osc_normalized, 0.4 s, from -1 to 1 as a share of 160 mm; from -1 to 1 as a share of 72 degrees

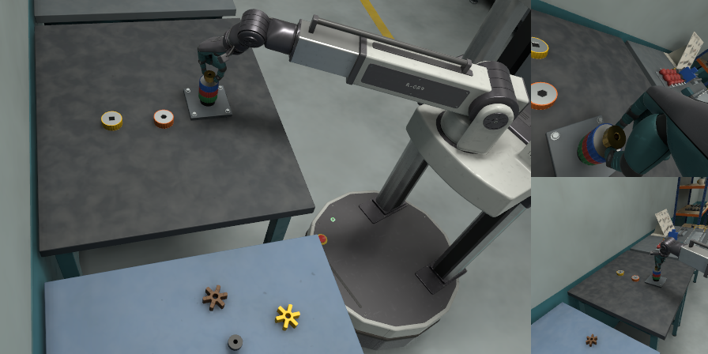R 561 -490 111, 0 2 -100, 32 -95 -2, 9, tips 13 25 122, 15 66 123, 7 33 79, -8 30 72, -16 30 62. Base. Camera 1112 387 1015, -43 -44 -78, -83 54 15

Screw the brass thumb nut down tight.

[-0.009, 0.004, 0.003, -0.006, 0.000, -0.667, 1.00, -0.019, -0.064, 0.020, -0.007, 0.059, 0.012, 0.000, -0.003, 0.001, 0.002, -0.002, 0.003, -0.003, -0.002, -0.001, 0.000, 0.000, 0.000]
